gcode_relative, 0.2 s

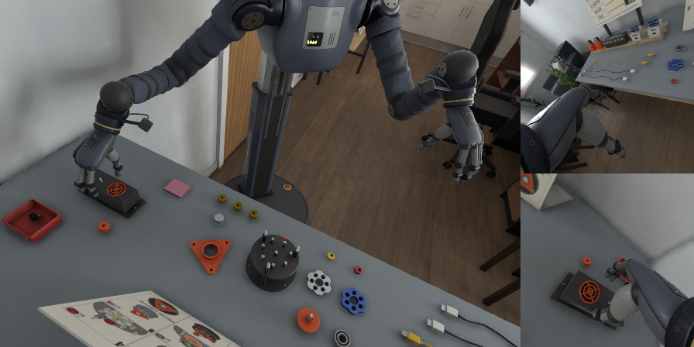R 267 -661 74, 1 -1 -100, 65 -76 2, 67, tips 16 6 125, 24 88 126, 6 88 126, -10 42 58, -22 40 53. L 578 116 241, 0 0 -100, -100 0 0, 96, tips 15 12 123, 21 -106 124, 4 -106 125, -13 -107 122, -28 -104 102. Base. Camera 875 -556 675, -62 35 -70, 38 92 13

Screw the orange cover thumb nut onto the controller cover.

T1 G91 G1 X33.2 Y-7.0 Z10.3 A0.4 B-0.1 C0.0 S66.7
T1 M100 (ring) 0.1 -1.5 3.7
